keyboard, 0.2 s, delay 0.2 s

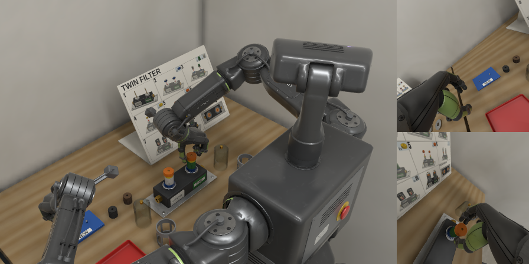R -18 920 1035, 0 100 0, 72 0 70, 40, tips 15 20 125, 23 74 126, 6 74 126, -10 40 66, -21 39 60. L -312 839 696, 0 100 0, 72 0 -69, 35, tips 15 -22 124, 24 -72 125, 7 -72 126, -10 -40 66, -21 -39 60. Base. Camera 1862, 0 62 78, 100 -1 0

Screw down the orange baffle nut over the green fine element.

R> q22
